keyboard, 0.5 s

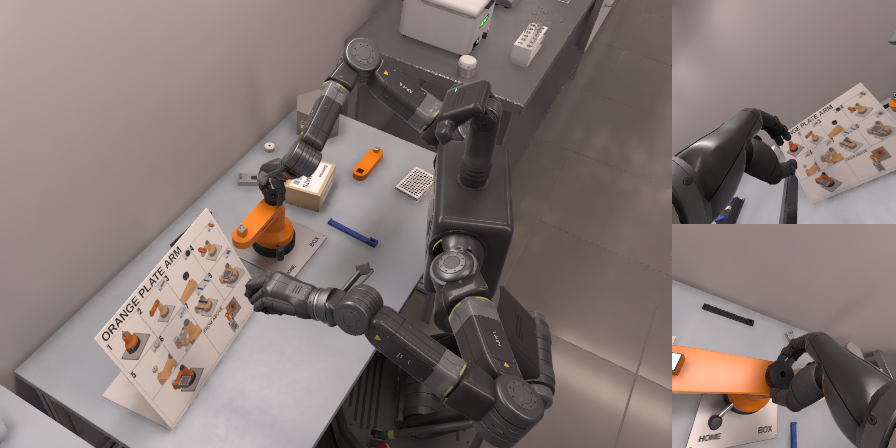R -85 1234 1259, 0 100 -1, -61 1 79, 40, tips 14 18 124, 24 73 125, 6 74 125, -10 43 56, -22 42 51. L -68 1051 776, -49 85 21, 78 53 -33, 30, tips 15 -24 124, 24 -69 126, 6 -69 125, -10 -40 66, -22 -40 59. Base. Camera 1423, 5 73 69, 100 -7 0

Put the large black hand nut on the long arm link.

R> i1 e57 x15
